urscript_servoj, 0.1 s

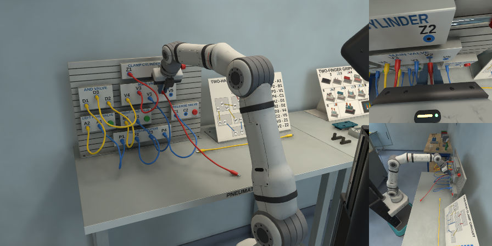R joints 43 16 78 -10 47 15, 524 -470 275, 38 -52 -77, -81 -59 0, 12. Torso joints 340. Base. Camera 149 679 606, 22 -90 -37, -97 -24 0
servoj([0.7514, 0.2825, 1.3573, -0.1683, 0.8216, 0.2650])
rq_move(226)
set_torso([0.340])
set_base([0.000, 0.000, 0.0000])

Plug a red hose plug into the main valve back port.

servoj([0.7527, 0.3006, 1.3330, -0.1662, 0.8264, 0.2617])
rq_move(255)
